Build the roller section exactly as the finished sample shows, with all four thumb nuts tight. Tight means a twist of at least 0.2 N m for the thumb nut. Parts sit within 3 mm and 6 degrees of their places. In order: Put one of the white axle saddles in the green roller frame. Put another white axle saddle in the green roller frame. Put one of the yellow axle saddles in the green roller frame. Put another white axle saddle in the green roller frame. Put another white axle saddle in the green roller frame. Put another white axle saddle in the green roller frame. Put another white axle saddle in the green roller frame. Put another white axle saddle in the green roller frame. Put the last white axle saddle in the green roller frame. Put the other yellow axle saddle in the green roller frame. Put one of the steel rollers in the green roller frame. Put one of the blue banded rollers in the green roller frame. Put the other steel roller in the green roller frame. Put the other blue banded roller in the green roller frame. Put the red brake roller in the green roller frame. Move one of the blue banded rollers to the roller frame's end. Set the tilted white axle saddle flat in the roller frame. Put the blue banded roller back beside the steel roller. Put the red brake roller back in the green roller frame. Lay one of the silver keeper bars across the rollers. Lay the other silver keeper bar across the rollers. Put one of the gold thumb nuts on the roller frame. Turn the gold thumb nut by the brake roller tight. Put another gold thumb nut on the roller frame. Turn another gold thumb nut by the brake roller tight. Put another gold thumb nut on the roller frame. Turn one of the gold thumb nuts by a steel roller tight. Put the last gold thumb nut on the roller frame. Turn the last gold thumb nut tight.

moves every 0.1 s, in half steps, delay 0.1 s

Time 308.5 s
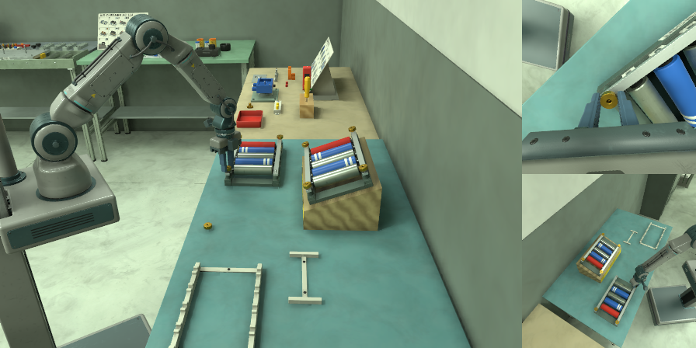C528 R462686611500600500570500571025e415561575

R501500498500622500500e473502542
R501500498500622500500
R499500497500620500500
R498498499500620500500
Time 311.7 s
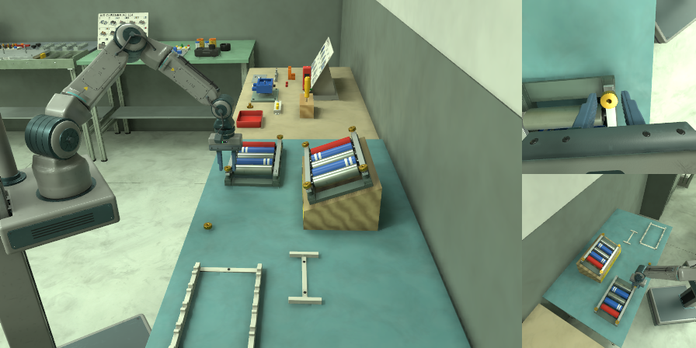C528 R462686611500600500400500496036e392573610

R500498500499380502500
R500500500499380502500e524480469
R499500502502378501500
R497500501502378501500
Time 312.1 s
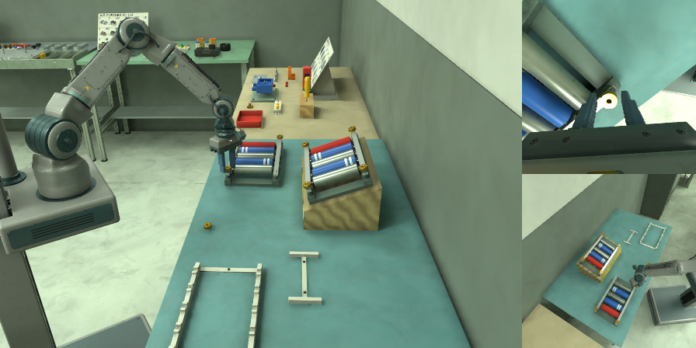C528 R462686610500600499441500419036e397568603

R498498499500380500500
R500500500500380500500
R500500500500380500500e521488466
R502500501500378500500
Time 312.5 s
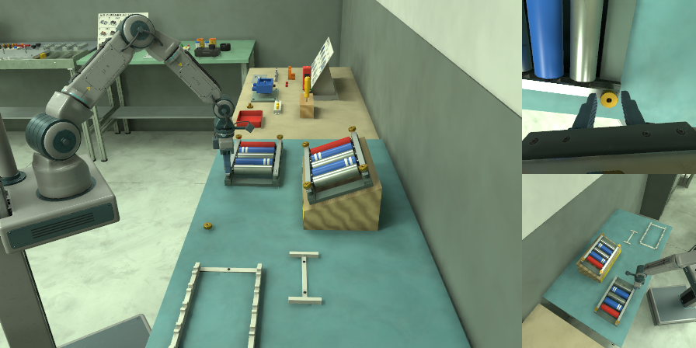C528 R462686611500600500527500404036e403564595

R500498500500378500500
R500498500500380500500
R500500500500380500500
R500500500500380500500
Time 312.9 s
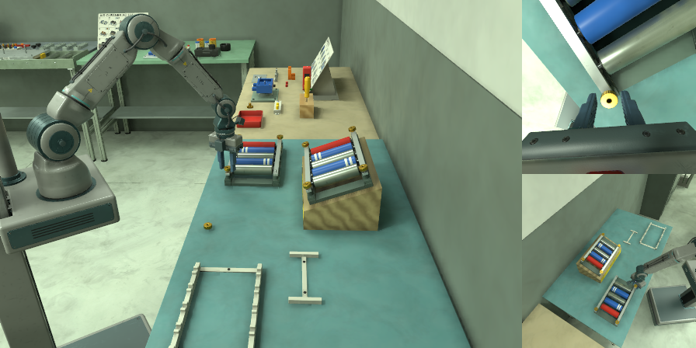C528 R462686611500600500592500461036e408562587

R500500500500380500500
R499500497500380500500e521498466
R500500500500406500464
R500500500500454500500
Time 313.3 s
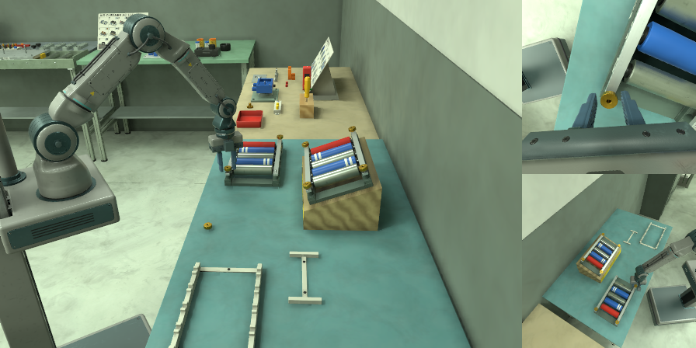C528 R462686611500600500588500547036e413561579

R500500500500488500500
hold
R500500500500528500500
R500500500500576500500
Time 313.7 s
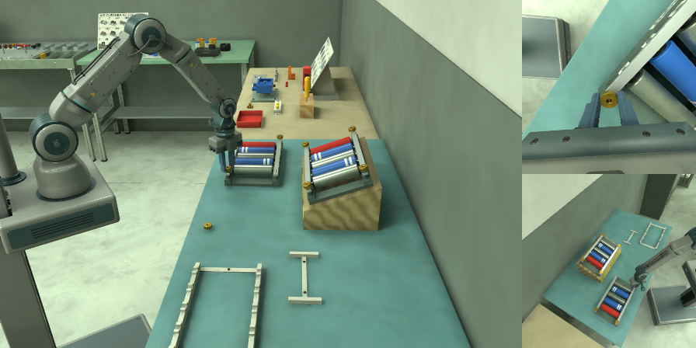C528 R462686611500600500576500565025e414561577

R500500500500608500500
R498500499500620500500
R498500499500622500500
R501500498500620500500e473506542
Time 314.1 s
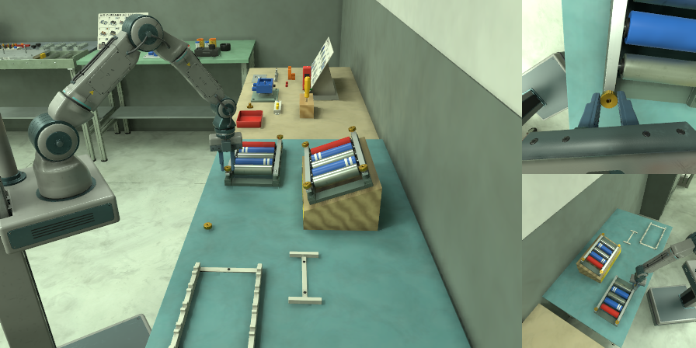C528 R462686611500600500600500501025e410561583

R501500498500620500500
R500500500500622500500
R500500500500622500500
R500500500500620500500
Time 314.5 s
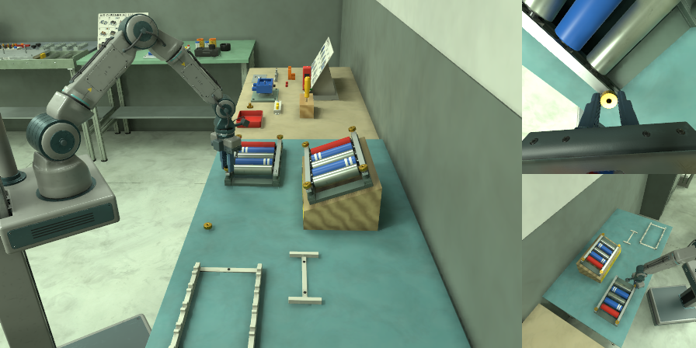C528 R462686611500600500563500422025e405563591

R500502500500620500500
R500500500500620500500
R500502500500620500500e473522542
R498502499500622500500
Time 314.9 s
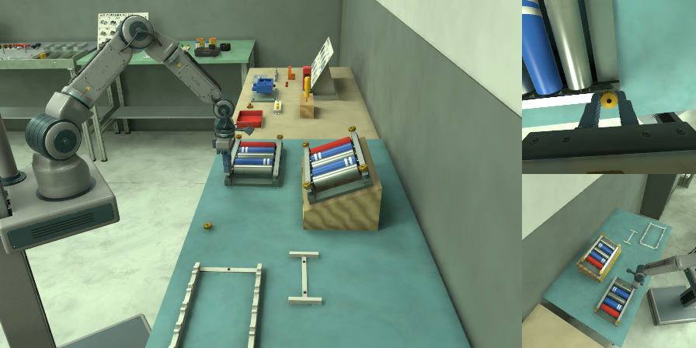C528 R462686611500600500479500402025e400566599

R498502499500622500500
R498502499500620500500
R498502499500620500500
R498500499500622500500e475532537
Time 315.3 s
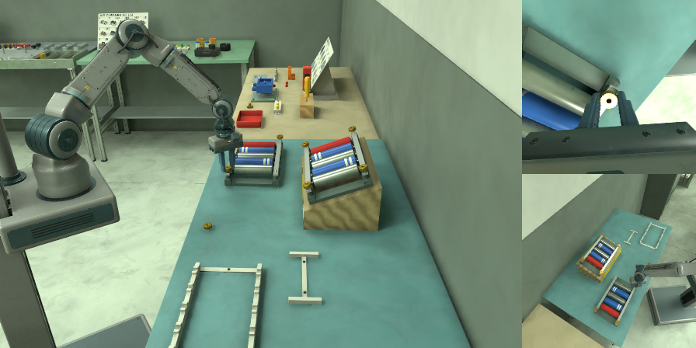C528 R462686611500600500410500456025e394570607

R498500499500622500500
R498502499500620500500
R500502500500594500514
R500502500500546500511
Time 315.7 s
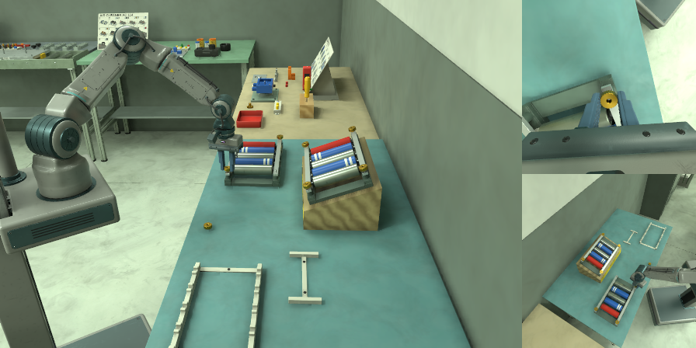C528 R462686611500600500410500543025e390577614

R500500500499512502500
hold
R501500498500472500500
R501502498500426500500
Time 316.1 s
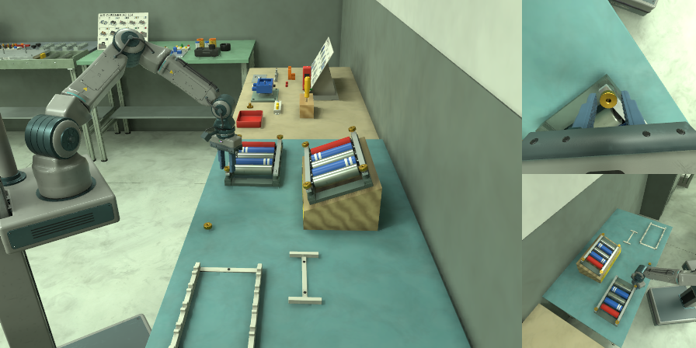C528 R462686611500600500420500560036e389578615

R501500498500392500500e515476478
R500500500500380500500
R499500502500378500500
R500500500500378500500
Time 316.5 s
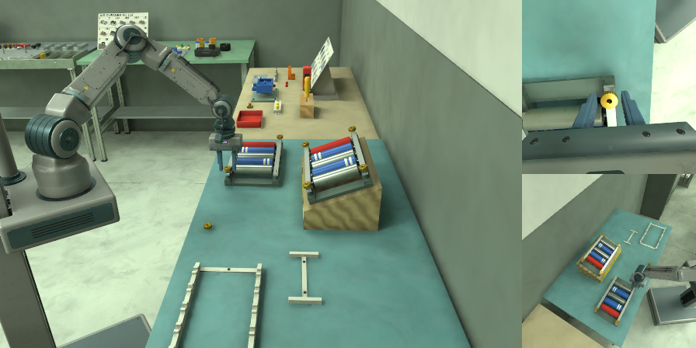C528 R462686611500600500400500496036e392574611

R500498500500378500500
R498498499500378500500e521478466
R498500499500380500500
R501500498500380500500
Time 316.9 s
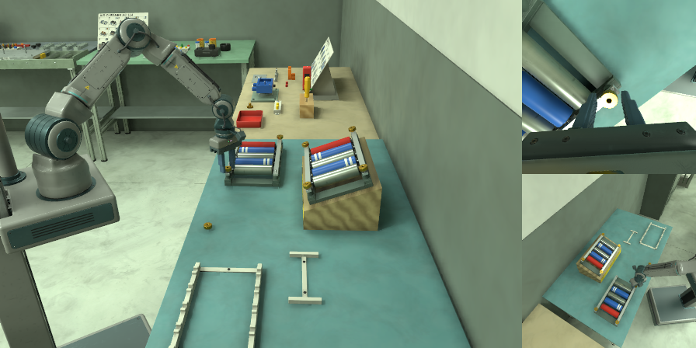C528 R462686611500600500442500419036e397568604

R503498499502380501500
R500498500500378500500
R500498500500378500500e522486468
R500500500500380500500
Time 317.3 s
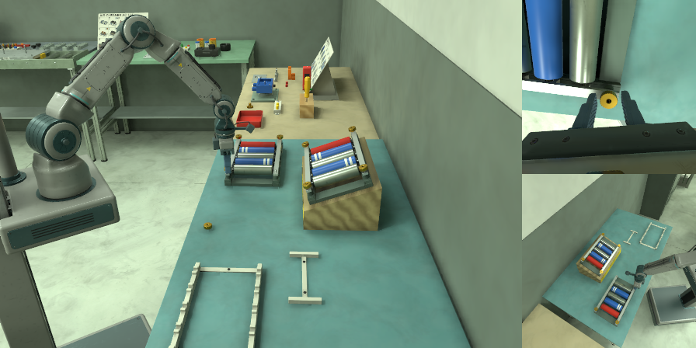C528 R462686610500600500527500404036e403564595

R500500500500380500500
R501500498500380500500
R501498498500380500500
R500500500500378500500
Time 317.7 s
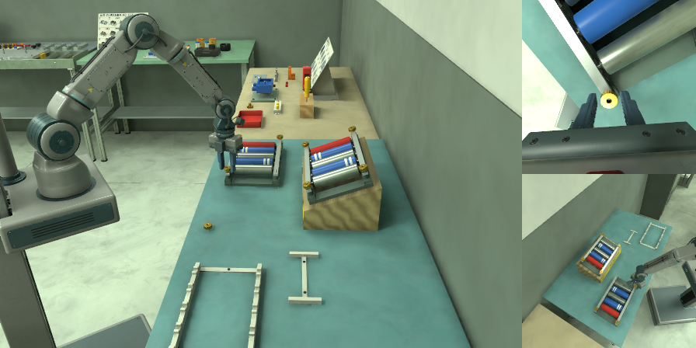C528 R462686610500600500592500461036e408562587

R499500502500378500500
R500500500500380500500
R500498500500408500464e514500476
R500500500500454500500
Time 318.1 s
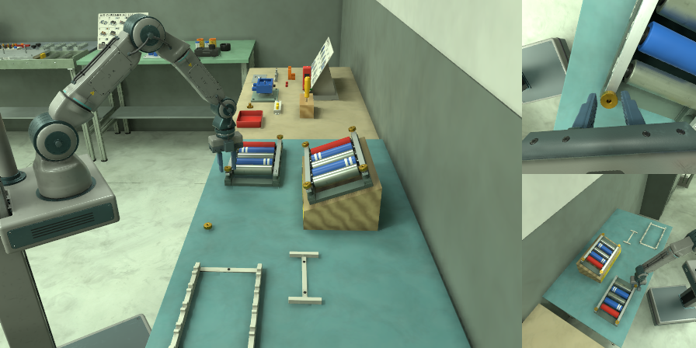C528 R462686611500600500588500548036e414561579

hold
hold
R499500502
hold
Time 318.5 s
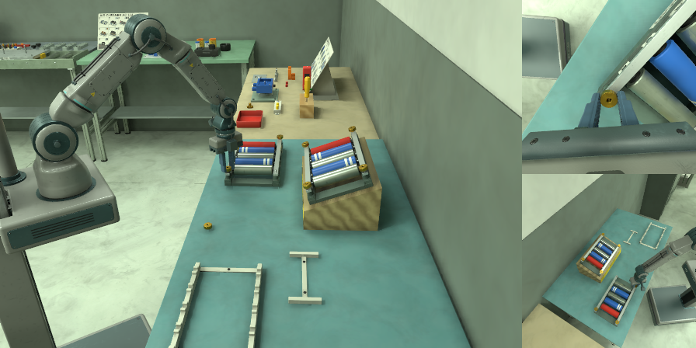C528 R462686610500600500576500565025e414561577

hold
R499500502500550500500
R499500502500600500500
R498500504500620500500
R496502503500622500500
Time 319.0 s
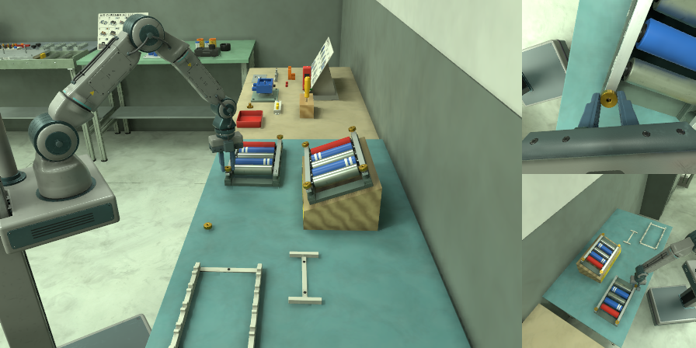C528 R462686610500600500597500524025e412561580

R496502503500622500500
R499502502500622500500
R499502502500622500500e472510544
R499500502500622500500
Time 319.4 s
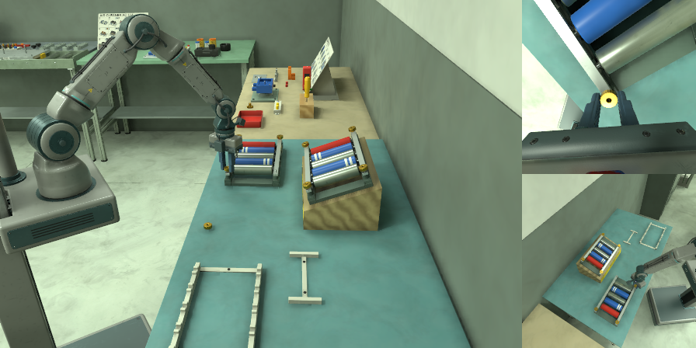C528 R462686610500600500579500439025e407562588

R499500502500622500500
R499500502500622500500
R500500500500622500500
R500500500500622500500
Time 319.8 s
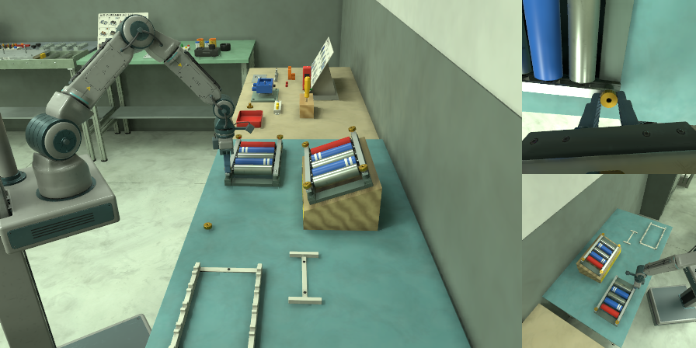C528 R462686610500600500502500400025e402564597

R500500500500622500500e473524542
R501500498500622500500
R501500498500622500500
R501500498498622499500
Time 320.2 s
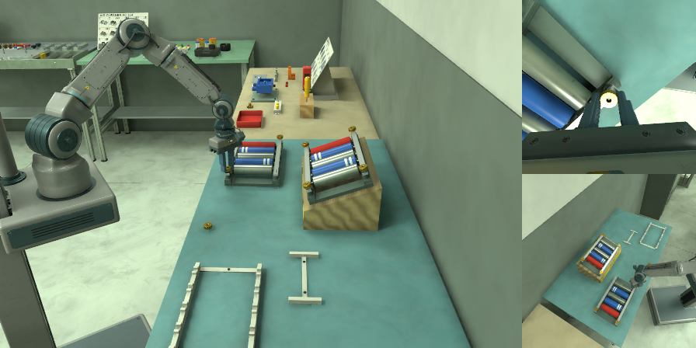C528 R462686611500600500422500437025e396569605

R499500497498622499500
R499500497500620500500e476532535
R499500497500620500500
R499500497500614500514
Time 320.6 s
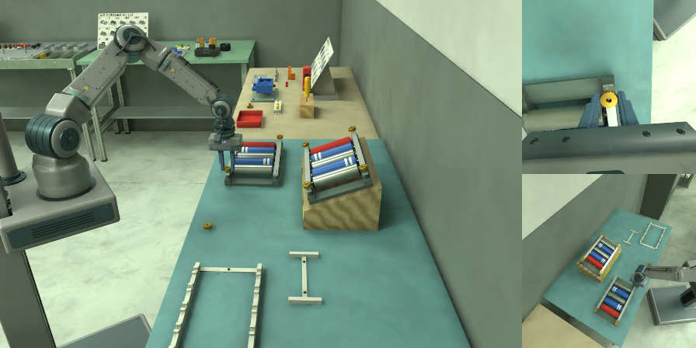C528 R462686611500600501402500521025e391575612

R499500497497572501511
R499500497497526501500
hold
R498500499500492500500
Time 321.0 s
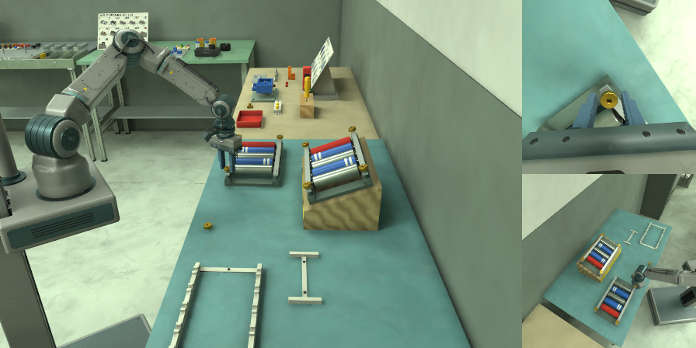C528 R462686611500600500421500561036e389579616

R498500499500450500500
R500502500500404500500
R501500498500382500500e519474474
R500500500500378500500
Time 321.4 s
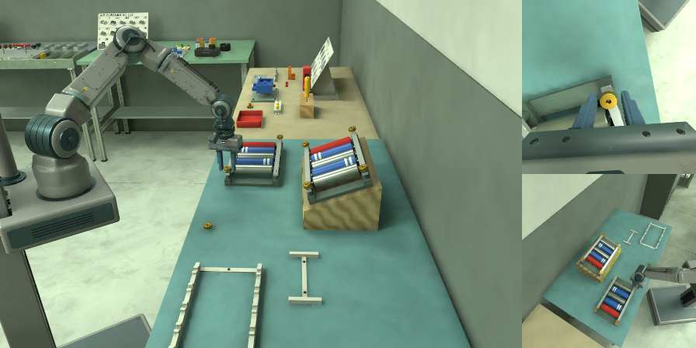C528 R462686611500600500402500518036e391576613

R499500502500378500500
R500500500502380501500
R501500498502380501500e523478467
R500500500500378500500
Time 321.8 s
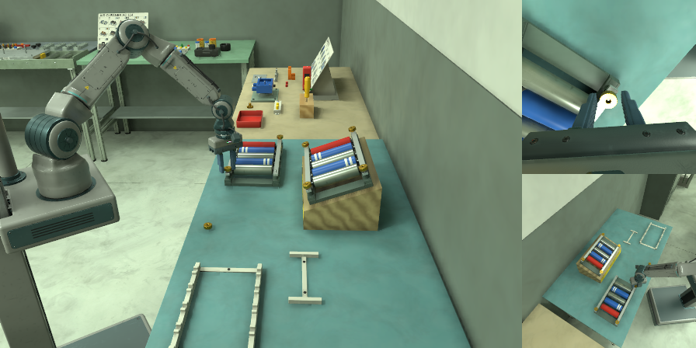C528 R462686610500600500424500434036e395570606

R499500502500378500500
R500498500500380500500
R501498498500380500500
R500500500500378500500
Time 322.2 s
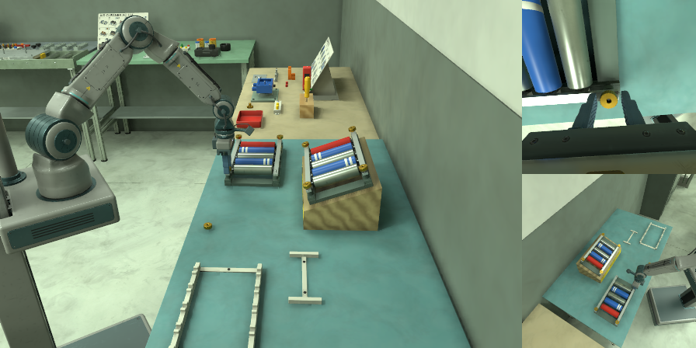C528 R462686610500600500504500400036e400566599

R500498500500378500500
R501498498500380500500
R501498498500380500500
R502500501500380500500e522494468
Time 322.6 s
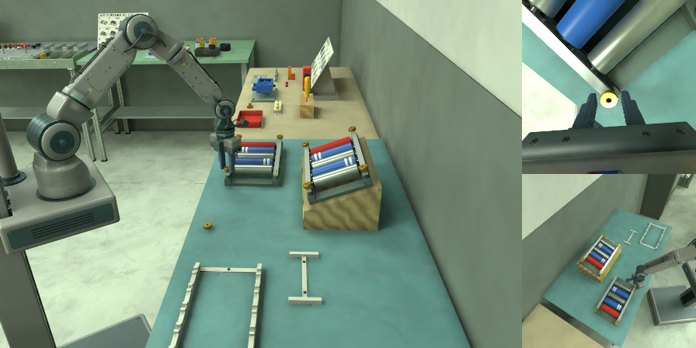C528 R462686610500600500581500441036e406562590

R500500500500380500500
R500500500500380500500
R500500500500380500500
R500500500500388500464
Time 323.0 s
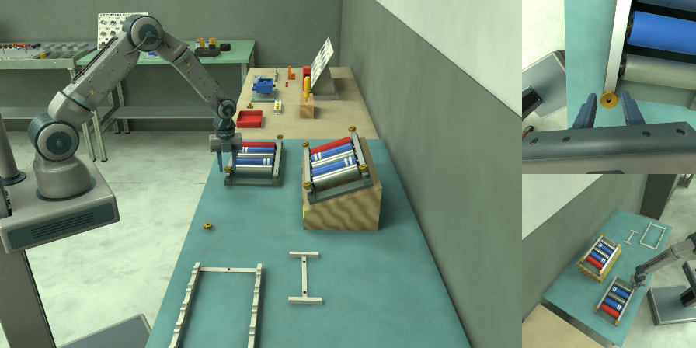C528 R462686610500600500596500527036e411561582

R499500502500428500500
hold
R500500500500496500500
R500500500500508500500
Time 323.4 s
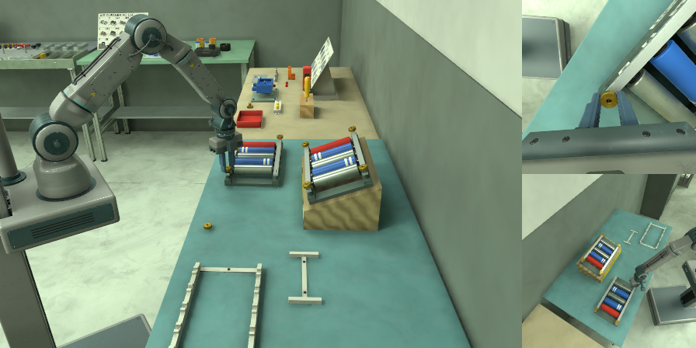C528 R462686611500600500576500565024e414561577

R499500502500550500500
R499500502500596500500
R499500502500618500500e473502542
R499500502500622500500
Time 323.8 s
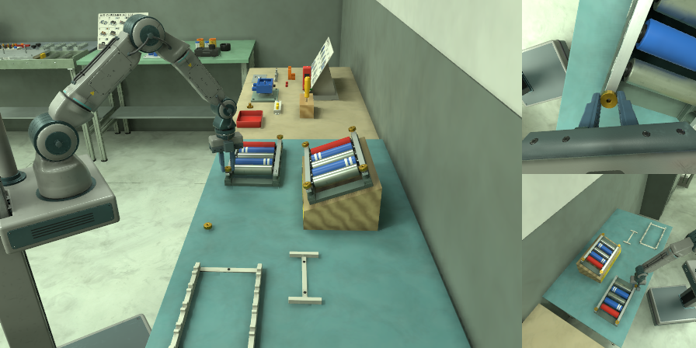C528 R462686611500600500597500523024e413561580

R500500500500622500500
R500500500500620500500
R499500502500620500500
R499500502500622500500
